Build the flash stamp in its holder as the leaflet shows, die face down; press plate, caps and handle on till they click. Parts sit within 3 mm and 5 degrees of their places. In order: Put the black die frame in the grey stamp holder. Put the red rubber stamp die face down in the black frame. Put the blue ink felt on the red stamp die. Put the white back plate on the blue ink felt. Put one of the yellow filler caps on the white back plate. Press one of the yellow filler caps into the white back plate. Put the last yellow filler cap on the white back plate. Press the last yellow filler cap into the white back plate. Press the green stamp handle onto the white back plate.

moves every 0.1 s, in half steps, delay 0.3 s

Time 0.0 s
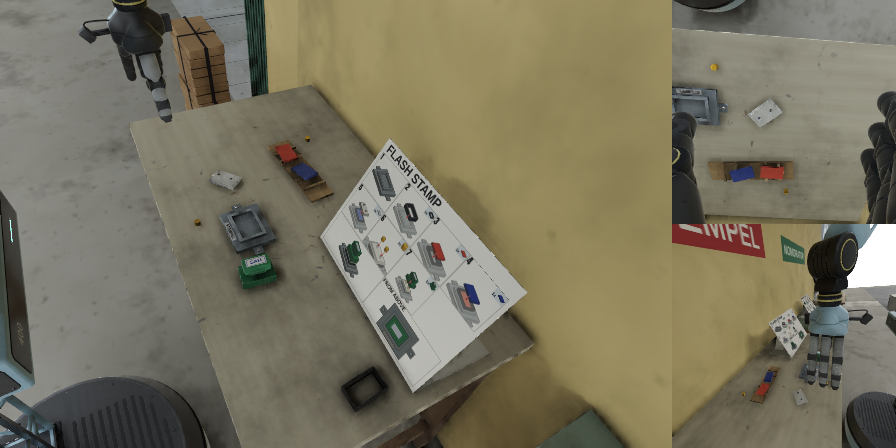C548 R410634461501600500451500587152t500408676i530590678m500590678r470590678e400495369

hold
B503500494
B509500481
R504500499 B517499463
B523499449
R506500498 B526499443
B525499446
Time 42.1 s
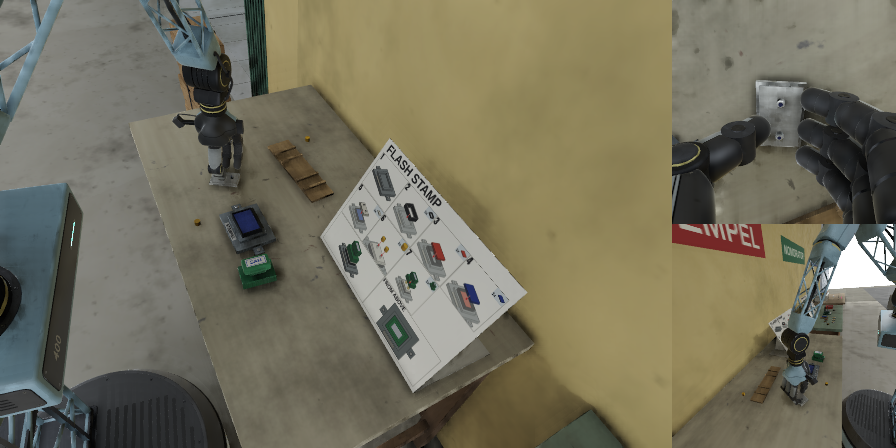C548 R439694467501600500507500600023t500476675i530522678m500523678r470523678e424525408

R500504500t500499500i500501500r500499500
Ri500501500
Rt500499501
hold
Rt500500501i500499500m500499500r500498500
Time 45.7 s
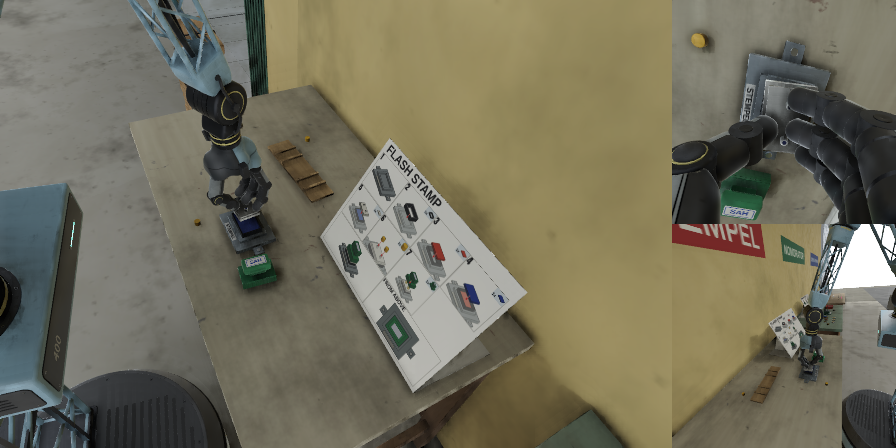C548 R458681426506600503580493560006t500482675i530511676m500512676r470523680e423507388

hold
hold
hold
R501508502501500504500
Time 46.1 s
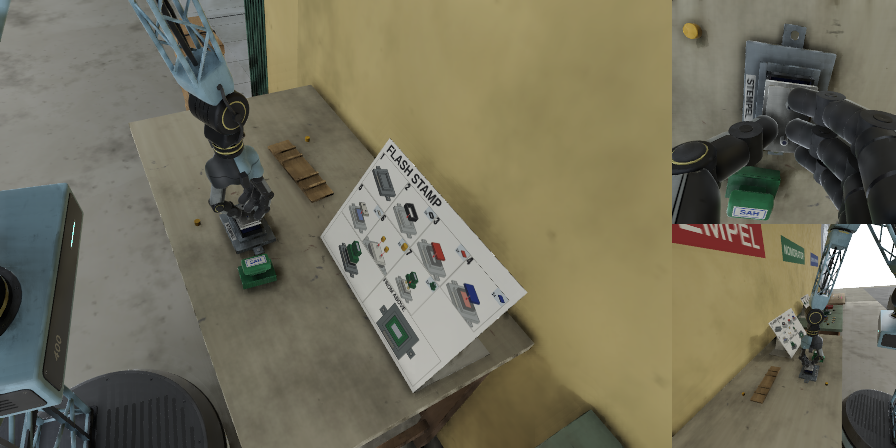C548 R459684423506600503583493555006t500482675i530511676m500512676r470523680e424508388

R502514503502498509500
R504516502502498509500
R503514500502500506500
R498510501501500504500
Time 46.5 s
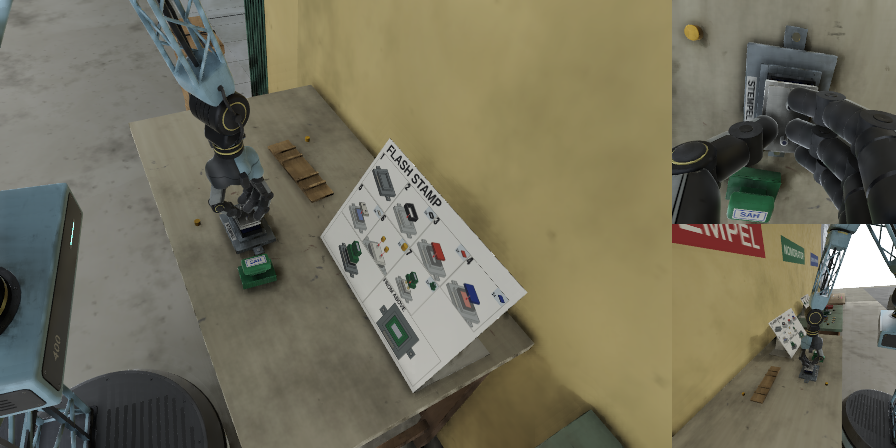C548 R459685423505600503583494555006t500482675i530511676m500512676r470523680e426508388

R500508500
R504504499
R506502498
R509502498
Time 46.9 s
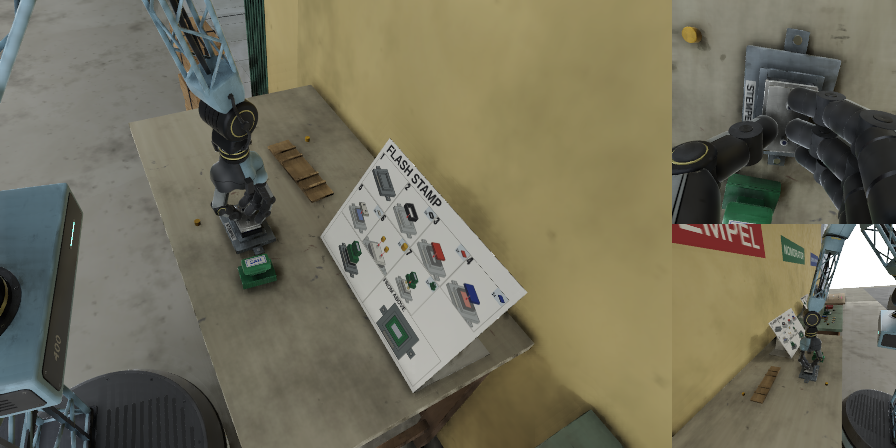C548 R459687424501600503583498556006t500482675i530511676m500512676r470523680e432511387

R508502497500500497500
R503504498501502494500
R500504500498502491500
R497504500498500491500
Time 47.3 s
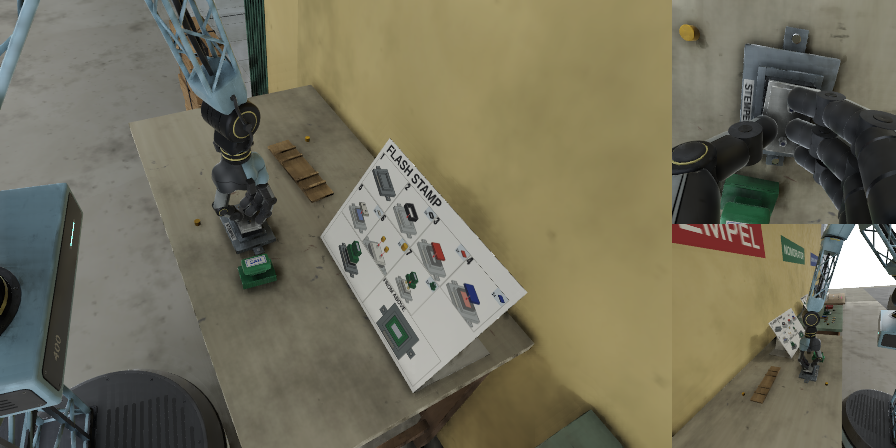C548 R460688424500600503583498556006t500482675i530511676m500512676r470522680e433511387

R496504501500500493500
R497506500
R498510501
R500516500
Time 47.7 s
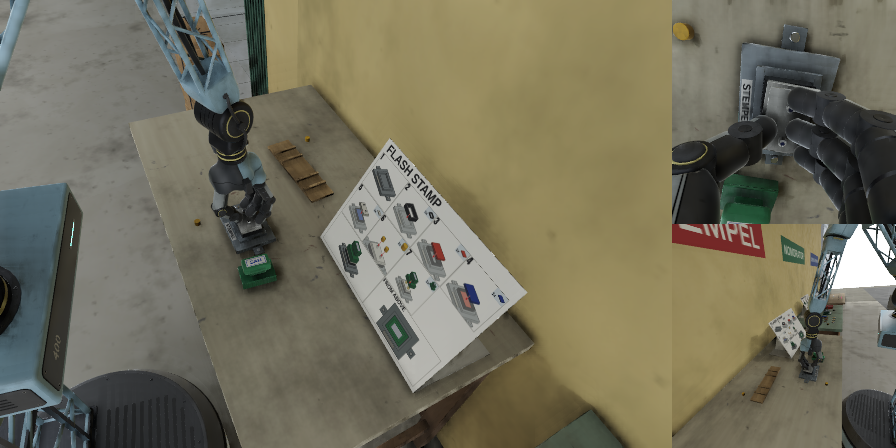C548 R459688424506600503583494556007t500482675i530511676m500512676r470522680e429511390

R500518500
R500520500
R501518502
R501512502
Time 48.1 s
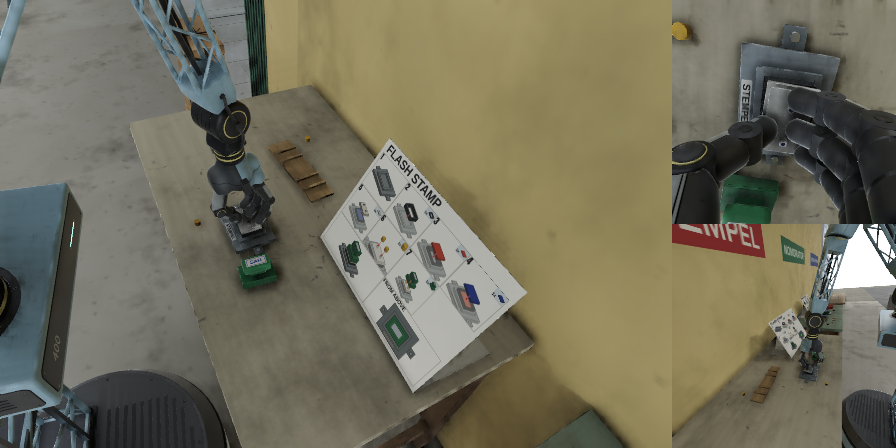C548 R459688424507600503583493556006t500482675i530511676m500512676r470522680e428511391

R501506502
R500504500
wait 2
R500502503502494496500
R497500502505490494500
R497498502504492495500
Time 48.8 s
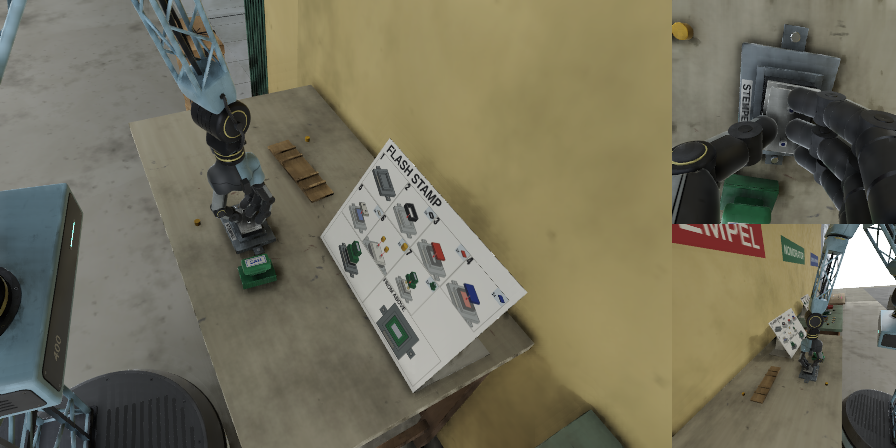C548 R459688424507600503583493556006t500482675i530511676m500512676r470522680e427511391

R497500500
R499500498500498500500
R499500496
R502500499497498502500
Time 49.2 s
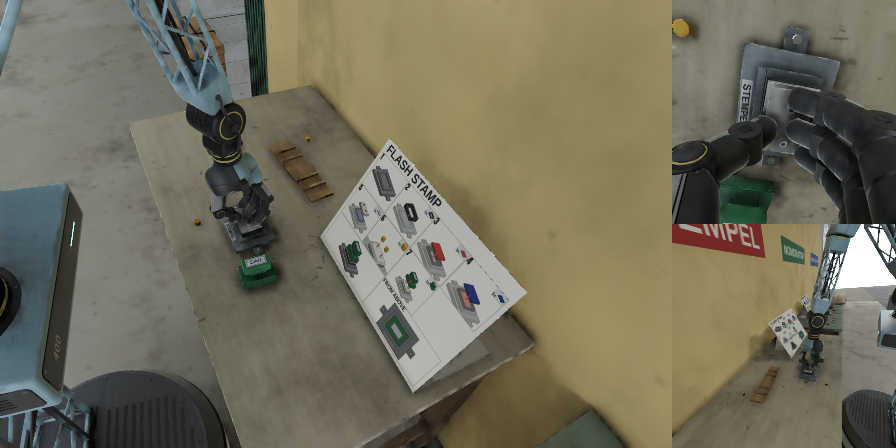C548 R459688424509599506580489560006t500482675i530512676m500512676r470522680e426511391

R501502502495500504500
R501504504494500505500
R502504503495502504500
R502506503
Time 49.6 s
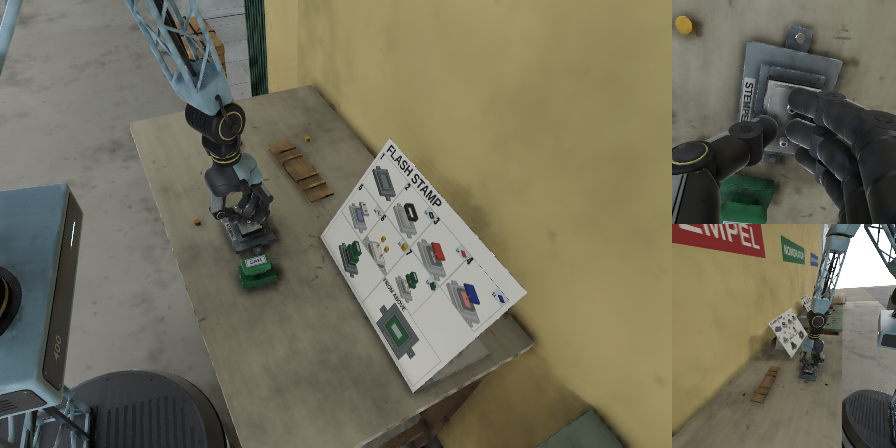C548 R459688423508600505579490561006t500482675i530511676m500512676r470522680e427510391

R501510502
R501512502
R501516502
hold
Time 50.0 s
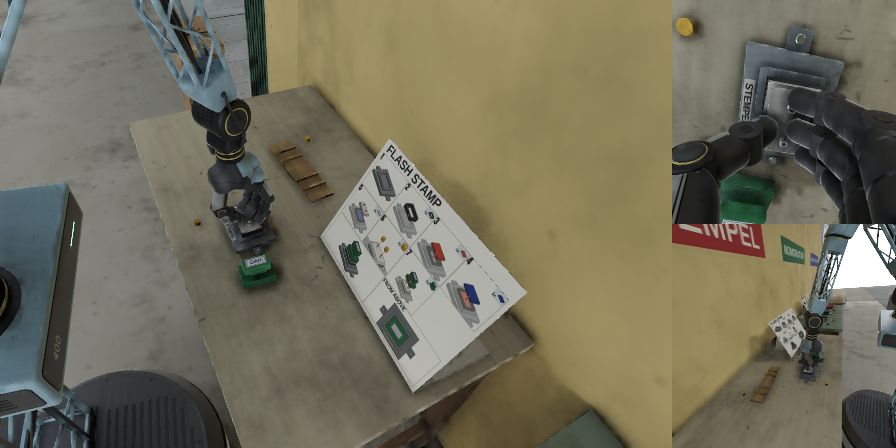C548 R459689424506600501580494560006t500482675i530511676m500512676r470522680e427512392

R500514503
R500508503
R500502503
hold
hold
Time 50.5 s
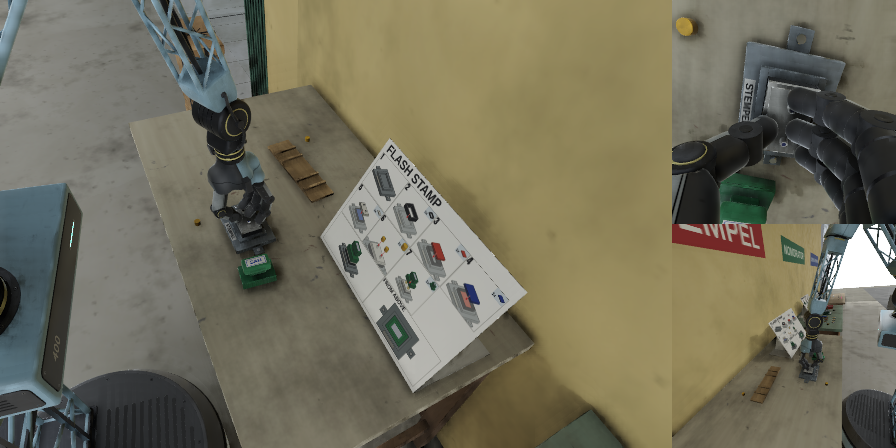C548 R459689424506600501580495560006t500482675i530511676m500511676r470522680e427512392

Rr500487496
Rt500504498i500504501m500504501r500491497
Rt500496500i500510502m500510502r500499498
Rt500490501i500514502m500513502r500504498
R501502502t500489501i500514502m500514501
Ri500512502m500512501r500505499
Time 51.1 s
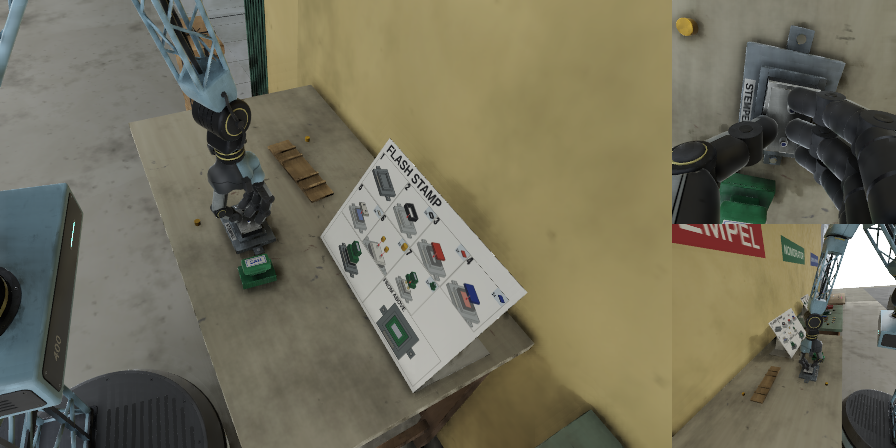C548 R459689424506600501580495560007t500482675i530512676m500513676r470522680e427512392

R502502499t500496501i500510502m500510501r500502500
hold
R500500500i500507501m500500501
R502484499i500506502m500497500
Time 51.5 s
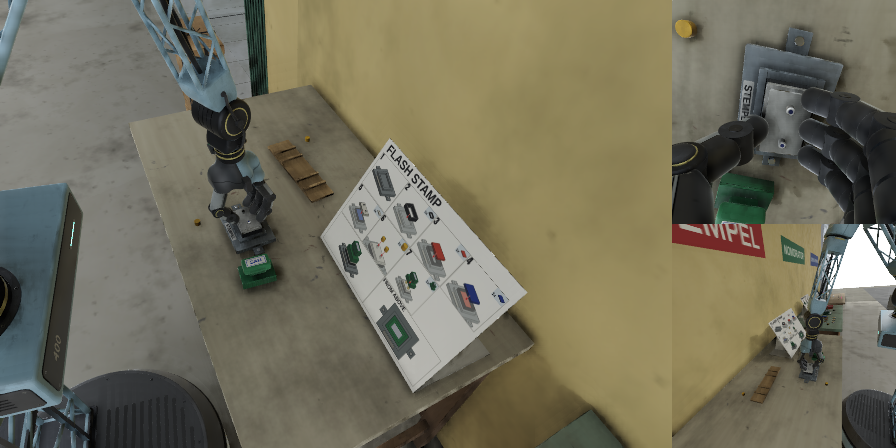C548 R459689424506600502580494560032t500472675i530524677m500527678r470526678e427512392

R494466499500504500500m500496500
R467456502500516500500i500498500
R435462506500530503500i500495499
R409482512499538506500
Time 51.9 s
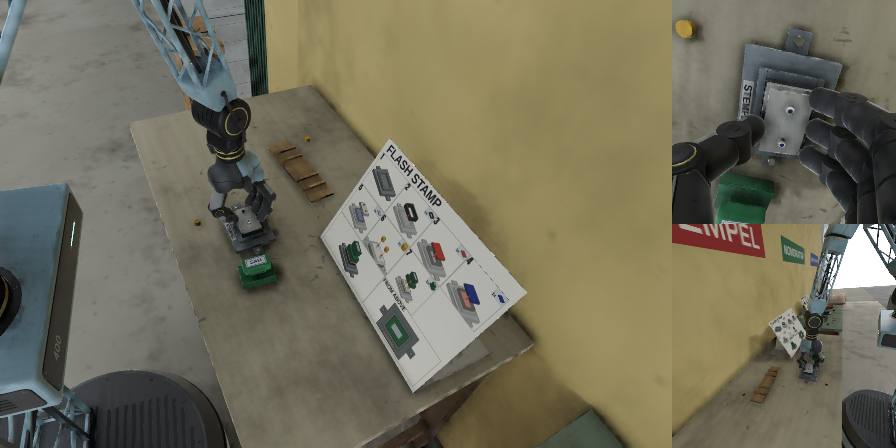C548 R459688424506600502580494560035t500471676i530531678m500529678r470527678e426511391

R404502511499542506500
R409518508499538506500
R422524505499534506500i500499500
R445532503499528506500
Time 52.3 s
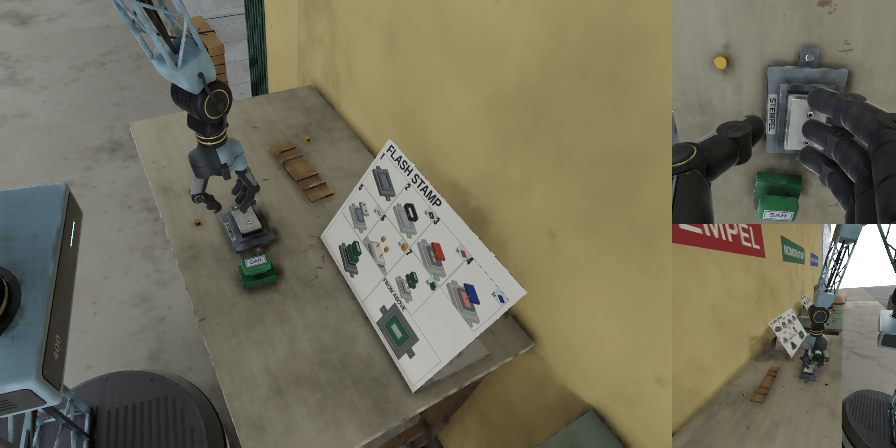C548 R448681425505600501589495545032t500471676i530528678m500527678r470527678e415505389

R465534503501522504500
R483534500500514503500
R494524499500508503500
R499514498
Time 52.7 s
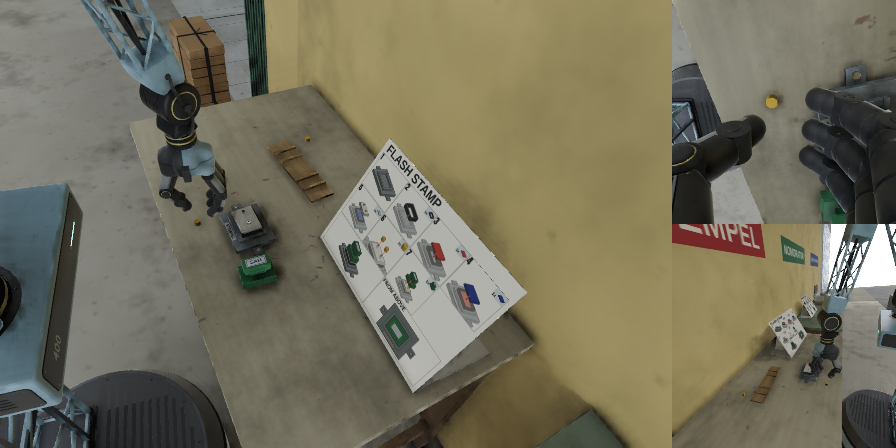C548 R432685427501600500598499521032t500471676i530527678m500527678r470527678e407507395

hold
R500500500502500499500
hold
hold
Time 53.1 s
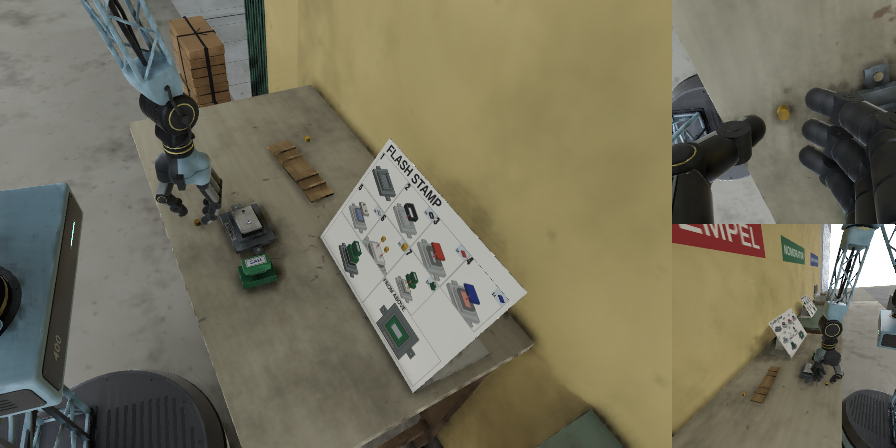C548 R429691427500600499599501514032t500471676i530527678m500527678r470527678e409511399

R500508497t500502500i500498500m500498500r500499500
R500518497t500505500i500495500m500495500r500495500
R499526498
R500526500t500502500i500499500m500499500r500499500
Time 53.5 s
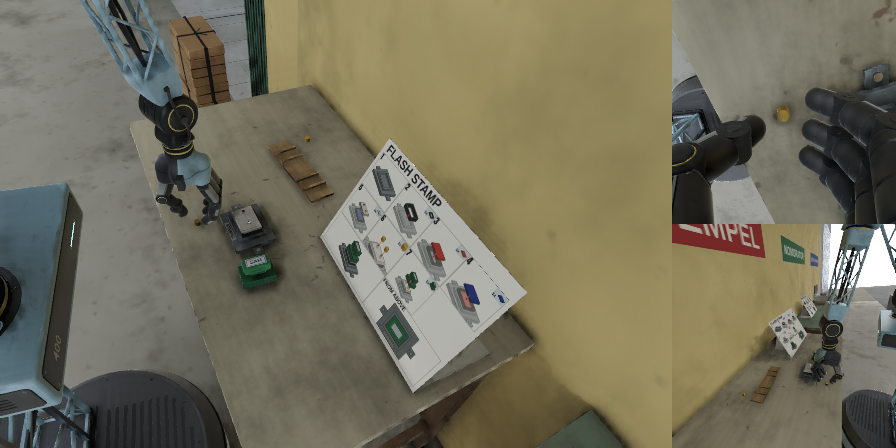C548 R429691427500600500599500514032t500471676i530527678m500527678r470527678e409511399

R500524500t500506498i500497499m500497499r500498499
R502520499t500502500i500499500m500499500r500499500
R502514499t500501500
R500508497
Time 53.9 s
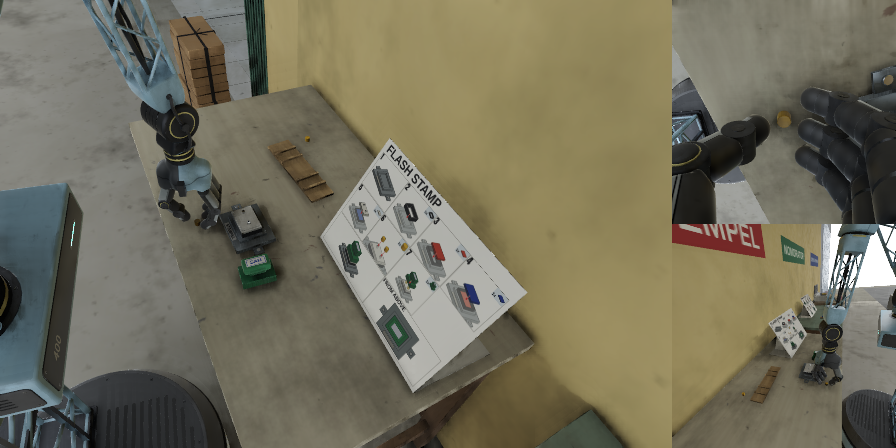C548 R429695427500600500599500514024t500475676i530523678m500523678r470523678e411514402

Rt500499500
hold
hold
Rt500501500i500498500m500498500r500499500
